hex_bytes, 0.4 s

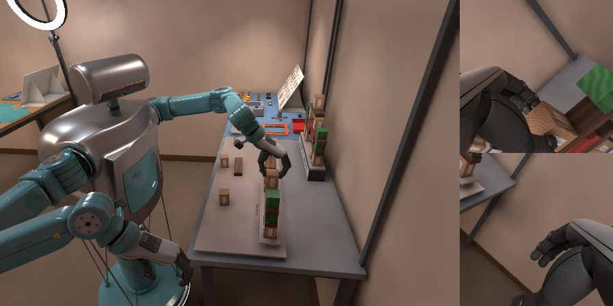R -152 526 359, 1 100 0, 100 -1 -7, 53, tips 15 13 124, 21 81 125, 4 81 125. L 128 504 711, 0 100 0, -99 0 13, 35, tips 15 -22 124, 21 -72 125, 4 -73 125. Base. Camera 729, -1 51 86, 100 3 0

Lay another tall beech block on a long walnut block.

8008008008008008007308008008008008008008008008007FF8027CE8008008008AE7FB8F682980374C8157FD776812800800800
